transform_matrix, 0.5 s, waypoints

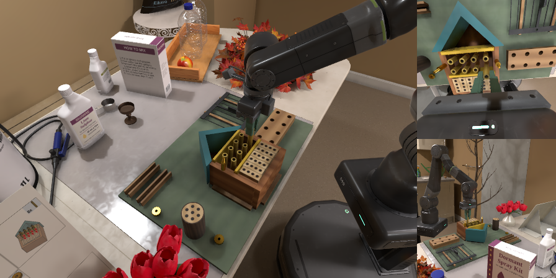R 466 -146 171, 0 0 -100, -62 -78 0, 14. Camera 610 354 671, -3 -69 -73, -100 7 -2
matrix: 0.783 -0.622 -0.001 0.466 -0.622 -0.783 0.000 -0.146 -0.001 0.000 -1.000 0.171; gripper: 0.014

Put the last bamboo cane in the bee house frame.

matrix: 0.783 -0.622 0.000 0.466 -0.622 -0.783 0.001 -0.147 0.000 -0.001 -1.000 0.131; gripper: 0.008
